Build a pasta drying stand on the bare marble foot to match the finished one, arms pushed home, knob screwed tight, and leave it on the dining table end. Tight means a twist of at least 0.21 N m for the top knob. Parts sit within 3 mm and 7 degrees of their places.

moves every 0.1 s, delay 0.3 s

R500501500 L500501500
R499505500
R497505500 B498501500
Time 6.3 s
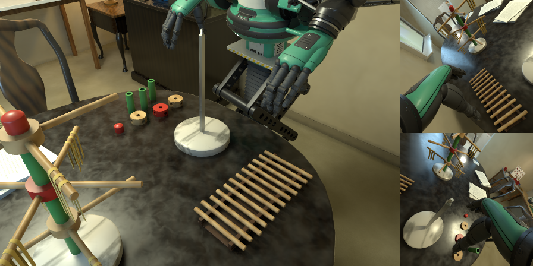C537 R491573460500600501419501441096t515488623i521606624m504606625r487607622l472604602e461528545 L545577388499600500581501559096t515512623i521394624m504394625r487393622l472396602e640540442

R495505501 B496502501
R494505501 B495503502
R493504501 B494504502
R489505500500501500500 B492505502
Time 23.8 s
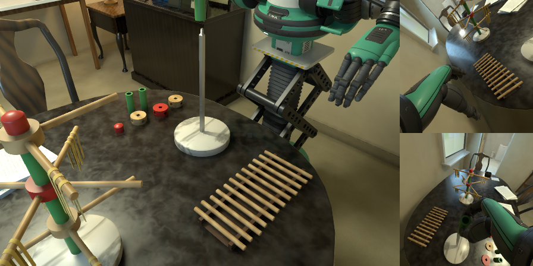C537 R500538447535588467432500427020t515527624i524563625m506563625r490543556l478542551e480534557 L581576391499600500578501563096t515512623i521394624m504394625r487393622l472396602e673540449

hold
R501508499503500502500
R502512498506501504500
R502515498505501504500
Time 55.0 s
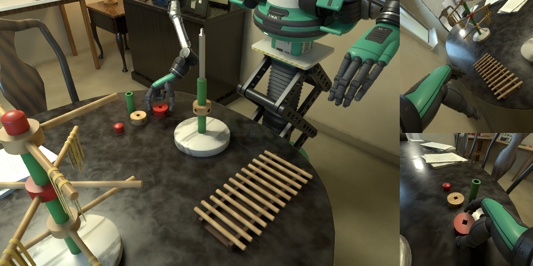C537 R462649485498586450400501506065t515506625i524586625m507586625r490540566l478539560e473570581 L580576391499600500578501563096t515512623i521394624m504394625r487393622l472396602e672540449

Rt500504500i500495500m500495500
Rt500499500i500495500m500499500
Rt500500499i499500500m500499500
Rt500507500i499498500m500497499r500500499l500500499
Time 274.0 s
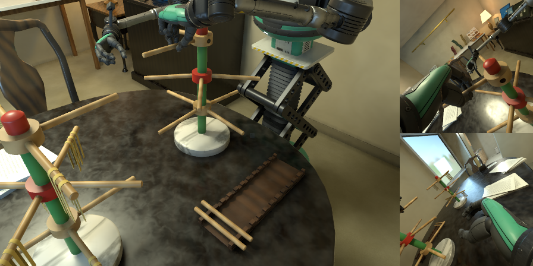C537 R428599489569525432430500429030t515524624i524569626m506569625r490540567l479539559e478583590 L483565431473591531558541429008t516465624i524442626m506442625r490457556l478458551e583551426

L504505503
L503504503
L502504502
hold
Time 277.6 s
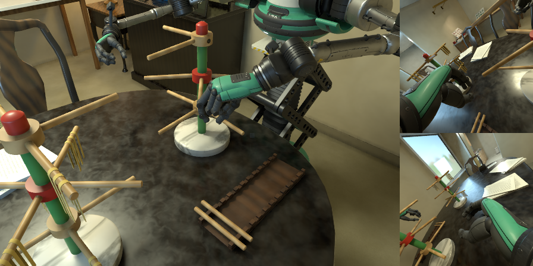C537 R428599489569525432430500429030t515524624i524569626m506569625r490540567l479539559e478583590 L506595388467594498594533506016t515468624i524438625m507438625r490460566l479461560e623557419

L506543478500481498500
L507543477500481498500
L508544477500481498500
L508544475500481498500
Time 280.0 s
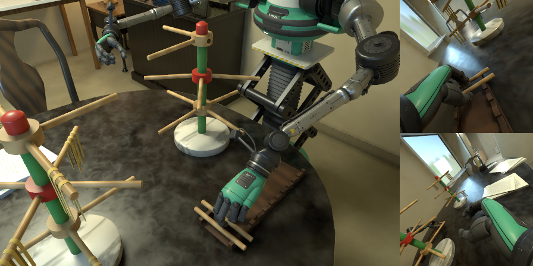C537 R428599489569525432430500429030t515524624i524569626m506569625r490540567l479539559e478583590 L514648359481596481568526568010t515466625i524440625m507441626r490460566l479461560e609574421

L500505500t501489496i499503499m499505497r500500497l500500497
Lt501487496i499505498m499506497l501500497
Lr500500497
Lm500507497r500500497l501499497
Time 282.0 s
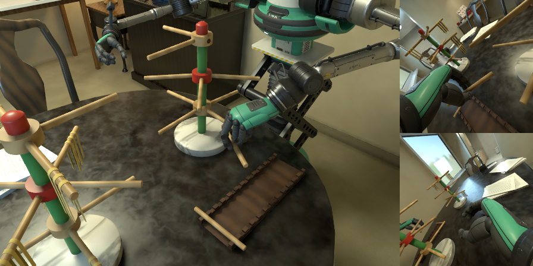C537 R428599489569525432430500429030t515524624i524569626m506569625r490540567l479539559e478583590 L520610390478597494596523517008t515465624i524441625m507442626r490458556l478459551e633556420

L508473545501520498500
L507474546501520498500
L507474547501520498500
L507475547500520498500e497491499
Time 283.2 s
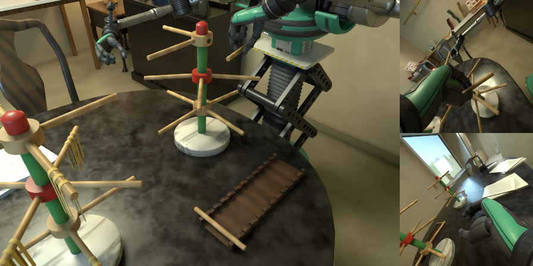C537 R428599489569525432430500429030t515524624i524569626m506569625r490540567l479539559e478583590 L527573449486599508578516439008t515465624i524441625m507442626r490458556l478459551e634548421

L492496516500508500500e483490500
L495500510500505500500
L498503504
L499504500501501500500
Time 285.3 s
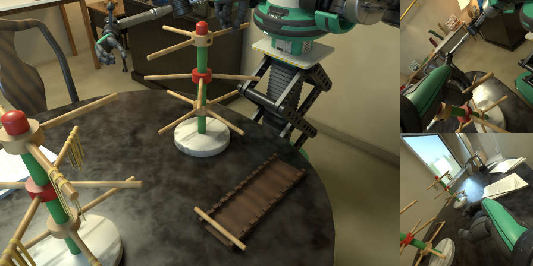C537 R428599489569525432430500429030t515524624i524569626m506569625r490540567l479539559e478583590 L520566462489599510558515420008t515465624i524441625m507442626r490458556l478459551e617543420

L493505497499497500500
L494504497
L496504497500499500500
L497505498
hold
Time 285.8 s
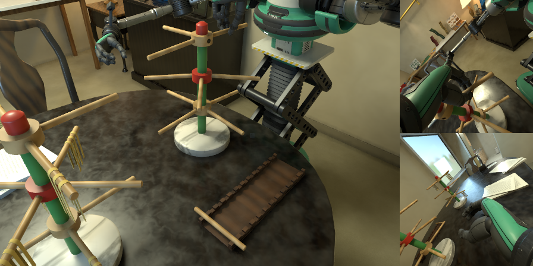C537 R428599489569525432430500429030t515524624i524569626m506569625r490540567l479539559e478583590 L518566461489599510560514422008t515465624i524441625m507442626r490458556l478459551e615542420

Lt499492497i500503499r500499499
L500504499
hold
Lt499494498i499502499m499504498
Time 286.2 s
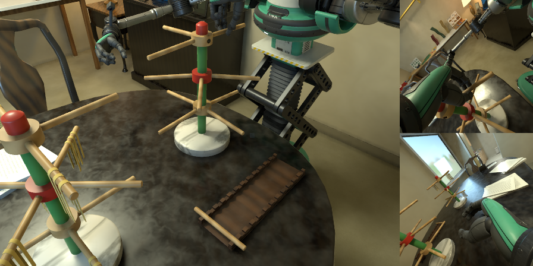C537 R428599489569525432430500429030t515524624i524569626m506569625r490540567l479539559e478583590 L517566460489599510561514422008t516465624i524441625m507442626r490458556l478459551e614542420

Lt500498500i500501500m500501500
L499504499t500501500i500499500m500499500
Lt500501500i500499500m500499500
Lt500502500i500498500m500498500
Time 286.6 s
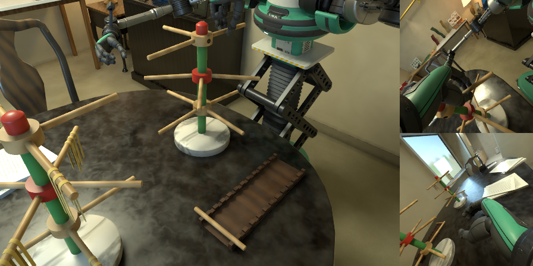C537 R428599489569525432430500429030t515524624i524569626m506569625r490540567l479539559e478583590 L517566460489599510561514422008t516465624i524441625m507442626r490457556l478459551e614542420

Lt500502500i500497500m500497500
Lt500505500i500494500m500493500r500501502l500501501
Lt500506500i500494500m500493499l501502503
Lr500502506l501502505
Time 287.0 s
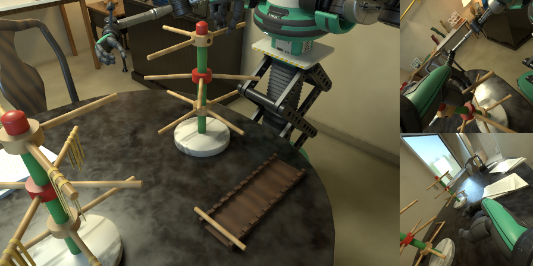C537 R428599489569525432430500429030t515524624i524569626m506569625r490540567l479539559e478583590 L516565460489599510561514422011t516467624i524440625m507441626r490457556l478459551e614542420

L501505501r500501504
L501504501
Lr500500502l500500502
hold
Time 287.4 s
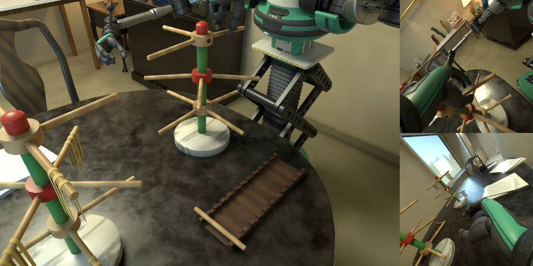C537 R428599489569525432430500429030t515524624i524569626m506569625r490540567l479539559e478583590 L516565460489599510561514422024t515472624i524433625m507433625r490459559l479461554e614542420

Lr500500502l500500502
Lr500500502l500500502
L501501500r500500502
L502493499r500500502l500500501
L502484497500499500500t500496500i500504500m500504500
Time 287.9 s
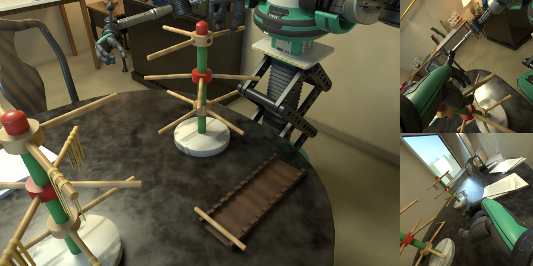C537 R428599489569525432430500429030t515524624i524569626m506569625r490540567l479539559e478583590 L517565460489599510561514422025t515473624i524433625m507433625r490459563l479461558e614542420

L503480495500497500500
L503483487500494500500i500504500m500504500e506492502
L503491475501490500500t500496499i499501500m500501500e512496501
L502502462501485501500t499499500i500501500m500501500e516501500
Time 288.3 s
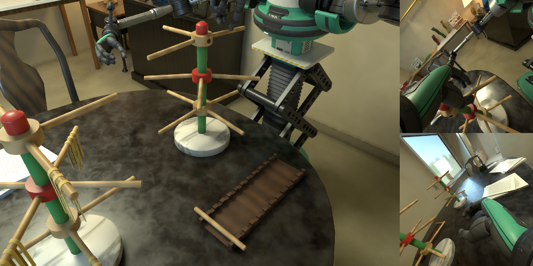C537 R428599489569525432430500429030t515524624i524569626m506569625r490540567l479539559e478583590 L517559459489599510562514423021t515471624i524435625m507435625r490459566l478461559e614541420

L501513453501482501500t500498500i500501500m500501500e518507499
L500523450501481501500t500501500e519510499
L499530450501481501500t500501500e517512499
L498534453500481501500e516510500
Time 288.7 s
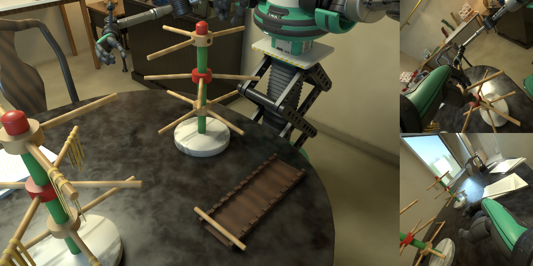C537 R428599489569525432430500429030t515524624i524569626m506569625r490540567l479539559e478583590 L518555447487599509574516435016t515468624i524437625m507437625r490459566l478461559e619539421

L498539456500480501500
L497541458500480502500
L497543460500480502500
L497544462500481501500
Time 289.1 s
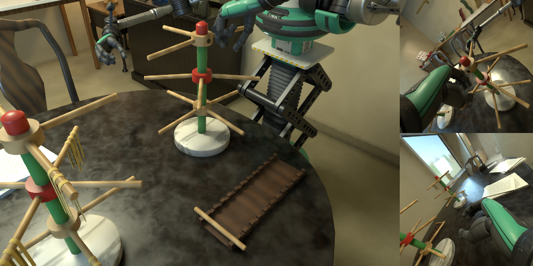C537 R428599489569525432430500429030t515524624i524569626m506569625r490540567l479539559e478583590 L517566426484598506589517458016t515469624i524438625m507438625r490459566l478461559e626544420

L496545464500481501500
L495546466499480502500
L495547467499480502500e499507499
L496548467499480502500e496503499
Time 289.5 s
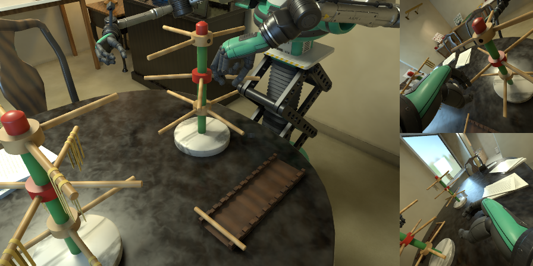C537 R428599489569525432430500429030t515524624i524569626m506569625r490540567l479539559e478583590 L516582409481598502597519485016t515469624i524438625m507438625r490459566l478461559e630549420

L495548467499480502500
L495547467499481502500
L495548466499481502500
L495547465499480502500
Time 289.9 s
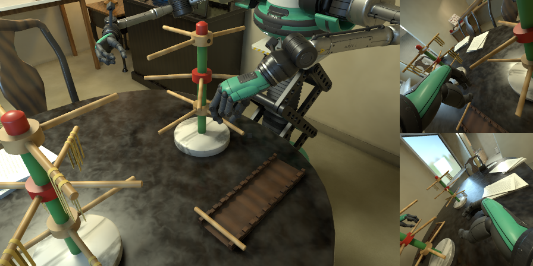C537 R428599489569525432430500429030t515524624i524569626m506569625r490540567l479539559e478583590 L514600394479598496597521513016t515469624i524438625m507438625r490459566l478461559e629552420

L494546464499480501500
L494545463499481501500
L495544463499481502500
L495541466499483502500
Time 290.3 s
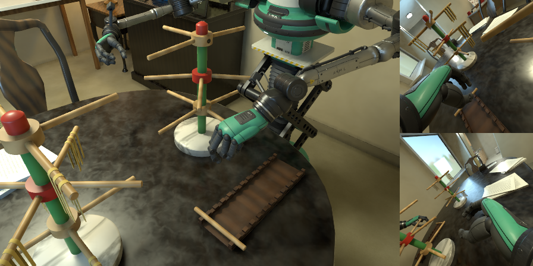C537 R428599489569525432430500429030t515524624i524569626m506569625r490540567l479539559e478583590 L512618379479597490589523540016t515469624i524438625m507438625r490459566l478461559e623555419

L495535471498486501500
L496528478498489501500
L497521484499491501500e483511503
L498515490499494501500e487506502
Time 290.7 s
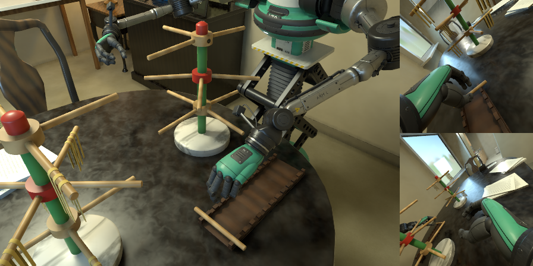C537 R428599489569525432430500429030t515524624i524569626m506569625r490540567l479539559e478583590 L510634364481597485576525560016t515469624i524438625m507438625r490459566l478461559e612563419

hold
hold
hold
hold
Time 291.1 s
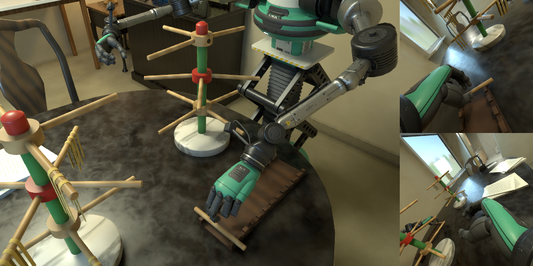C537 R428599489569525432430500429030t515524624i524569626m506569625r490540567l479539559e478583590 L509641358482597481568526568016t515469624i524438625m507438625r490459566l478461559e605568420

hold
L498512499
L496519497
L496523496
L497520496t500498500i500502500m500502500
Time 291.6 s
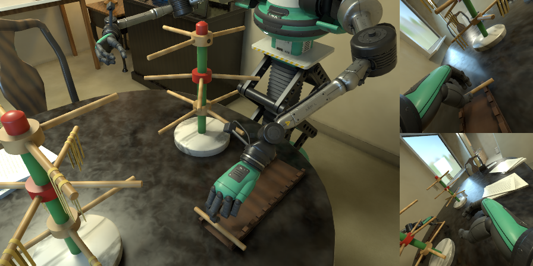C537 R428599489569525432430500429030t515524624i524569626m506569625r490540567l479539559e478583590 L509641358481596481568527568016t515469624i524438625m507438625r490459566l478461559e604568420

L498514497t500496500i500504500m500504500
L498507497i500504500m500505500
Lt500496500i500505500m500505500
Lt499500500i499500500m499500500
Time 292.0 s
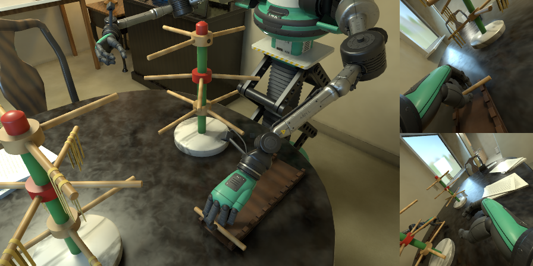C537 R428599489569525432430500429030t515524624i524569626m506569625r490540567l479539559e478583590 L508647357482596481569526568015t515468624i524438625m507438625r490459566l478461559e600572422

L500505500t500495499i499501499m499501499
Lt501491497i499503498m500503498r500500497l501499498
Lt502489496i499505498m500505497
Lm500505498r500500497l501499497
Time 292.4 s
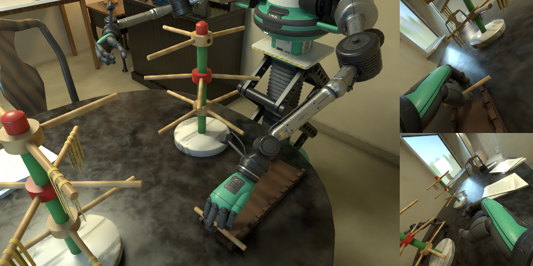C537 R428599489569525432430500429030t515524624i524569626m506569625r490540567l479539559e478583590 L507648356481596481568527568010t515466625i524442626m506442626r490459566l478461559e598573422

L500503500t501491497i499505499r500500497
L500495500l500500498
L501485502t501492498r500500497l500500498
L504473510l500500498
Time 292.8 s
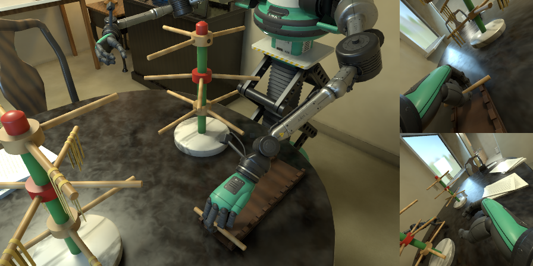C537 R428599489569525432430500429030t515524624i524569626m506569625r490540567l479539559e478583590 L507648356481596481568527568008t515464624i523442625m506442625r490459563l479460557e598573422

L509466519t501493498r500499497l500499498
L511461528500501500500i500504499l500499498e537476493
L512461534r499499498l500499498e537476496
L512462537501502499500t500492498m500504499r499499498l500499498
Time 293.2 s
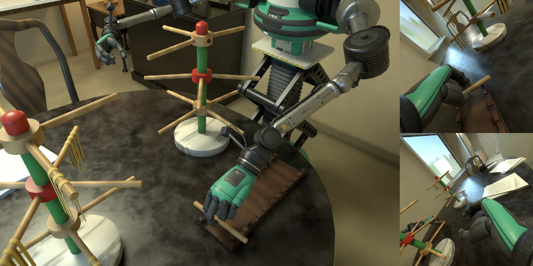C537 R428599489569525432430500429030t515524624i524569626m506569625r490540567l479539559e478583590 L508641357481596481568527568008t515465624i523442625m506442625r490459560l479460554e603569421

L511463538
L509463540501502500500
L508463540500502500500
L507463540
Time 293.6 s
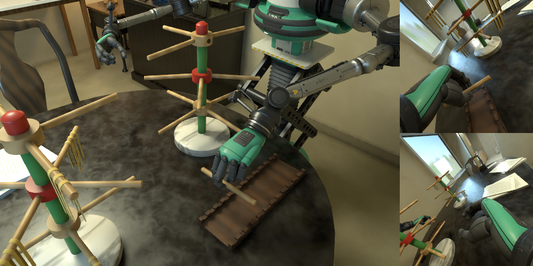C537 R428599489569525432430500429030t515524624i524569626m506569625r490540567l479539559e478583590 L512624368481596480569527567008t515465624i524442625m506442625r490458557l478459552e618560419

L506463541501502500500
L504463541501502500500e509485503
Re500501500 L502463541500502499500e504485502
L501463541500502499500e500486501
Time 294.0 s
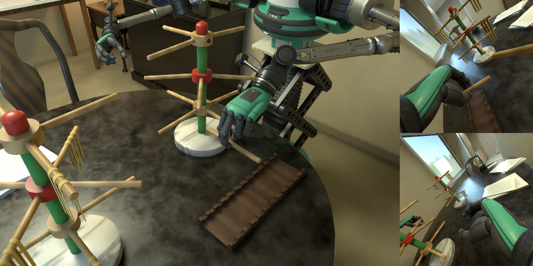C537 R428599489569525432430500429030t515524624i524569626m506569625r490540567l479539559e478583590 L516604387480596480570528565008t515465624i524442625m507442626r490458556l478458551e628556420

L501466541501503499500
L499463538
L499467537500503500500
L500473531
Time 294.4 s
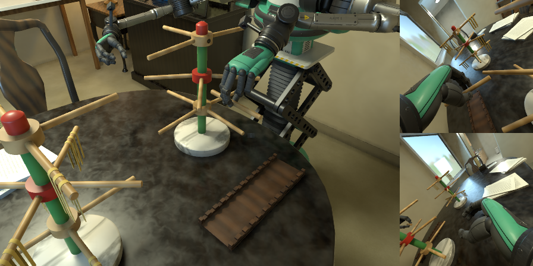C537 R428600489569525432430500429030t515524624i524569626m506569625r490540567l479539559e478584590 L518587404480596481572528564008t515465624i524442625m507442626r490458556l478458551e631550420

L500480524
L500488517501501499500
L500493512
L500498506500501500500
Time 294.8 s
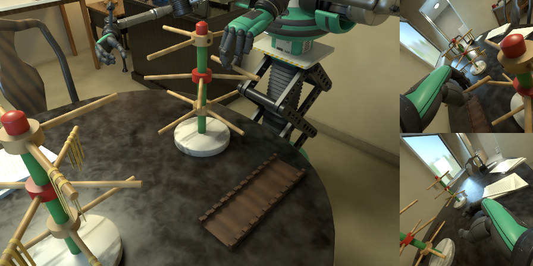C537 R428599489569525432430500429030t515524624i524569626m506569625r490540567l479539559e478583590 L517571419478596481574529561008t515465624i524442625m507442626r490458556l478458551e629545421

hold
hold
hold
L498504502
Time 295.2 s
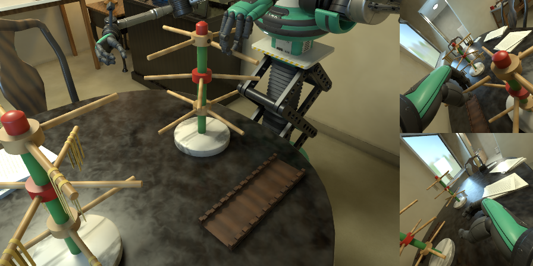C537 R428599489569525432430500429030t515524624i524569626m506569625r490540567l479539559e478583590 L517566424479596482575528560008t515465624i524442625m507442626r490458556l478458551e627543421

L497504504e496494501
L496504505
L497504504t501493498m499505497r500499500
L498504504
L498504503
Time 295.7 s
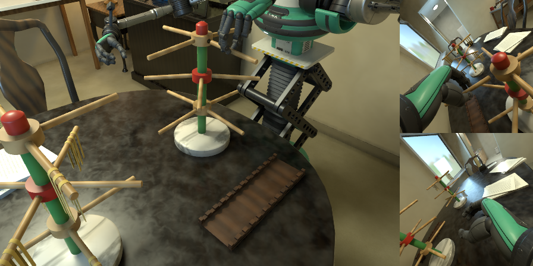C537 R428599489569525432430500429030t515524624i524569626m506569625r490540567l479539559e478583590 L517566425479596482575528560008t515465624i524442625m507442626r490458556l478458551e626542421

L498505503
L498505503
hold
Lm500503499
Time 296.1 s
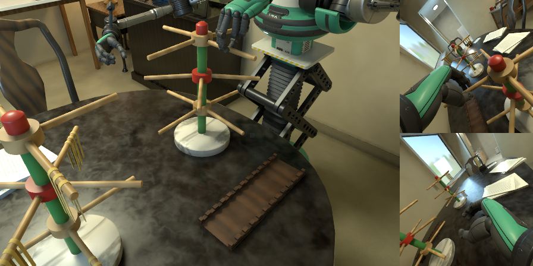C537 R428599489569525432430500429030t515524624i524569626m506569625r490540567l479539559e478583590 L515565426478596482575528560008t515465624i524442625m506443625r490457556l478458551e625541421

hold
hold
L500504500
L502504498
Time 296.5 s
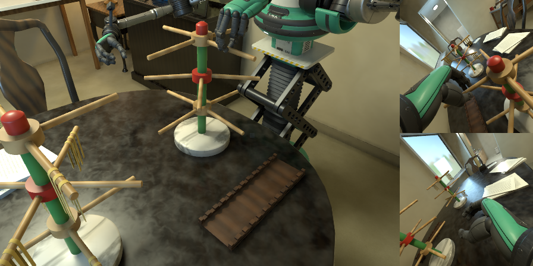C537 R428599489569525432430500429030t515524624i524569626m506569625r490540567l479539559e478583590 L515565427478596482575528560008t515465624i524442625m506443625r490457556l478458551e624541421

L503505497
L503505496
hold
L501504499500499500500
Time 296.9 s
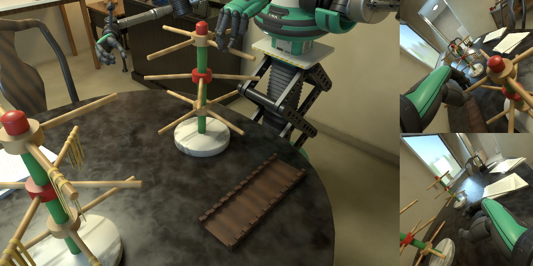C537 R428599489569525432430500429030t515524624i524569626m506569625r490540567l479539559e478583590 L515565427478596482575528560008t515465624i524442626m506442625r490457556l478458551e625541421

L501505500
hold
hold
L500504501500502500500
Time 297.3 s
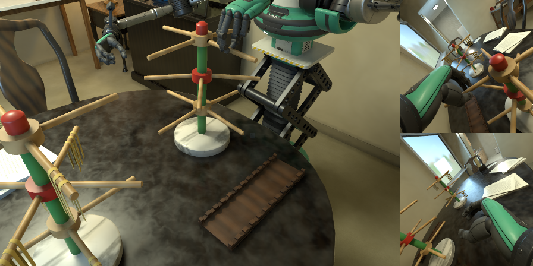C537 R428599489569525432430500429030t515524624i524569626m506569625r490540567l479539559e478583590 L516565426479596482575528560008t515465624i524442626m506442625r490457556l478458551e625542421

L499504502499503500500
L498504503
L498505504
L498505503
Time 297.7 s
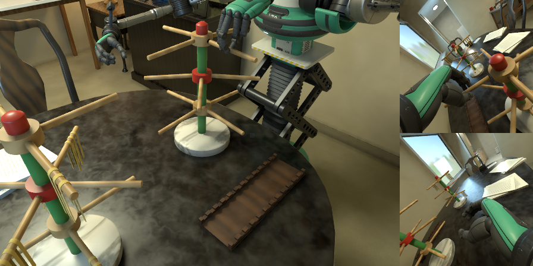C537 R428599489569525432430500429030t515524624i524569626m506569625r490540567l479539559e478583590 L516565426478596482575528559008t515465624i524442626m506442625r490457556l478458551e626542421

L498505503
hold
L499504501
hold
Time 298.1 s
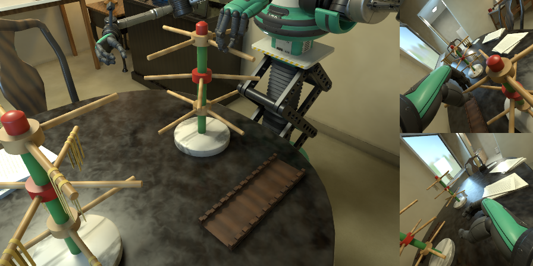C537 R428599489569525432430500429030t515524624i524569626m506569625r490540567l479539559e478583590 L515565427478596482576529558008t515465624i524442626m506442625r490457556l478458551e625542421

hold
hold
L499505503500499500500
L497505506501498499500
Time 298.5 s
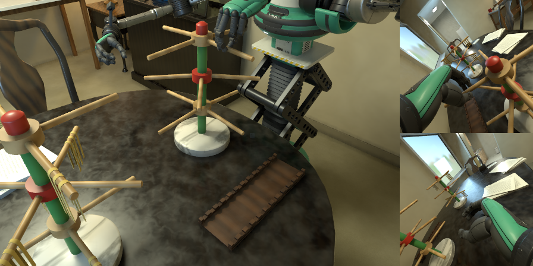C537 R428599489569525432430500429030t515524624i524569626m506569625r490540567l479539559e478583590 L515565427478596482576529558008t515465624i524442626m506442625r490457556l478458551e624541421

L496505507501498499500
L496504506500498500500
L497504505
L498504503
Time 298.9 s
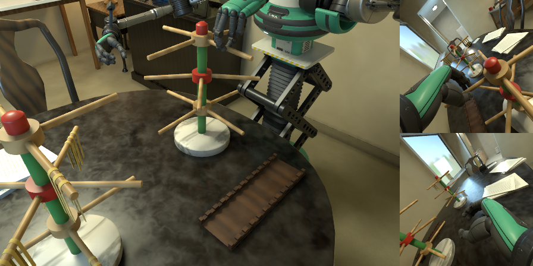C537 R428599489569525432430500429030t515524624i524569626m506569625r490540567l479539559e478583590 L514565429479596482575527560008t515465624i524442626m506442625r490457556l478458551e623541421

L499505502
hold
hold
Lt503493498
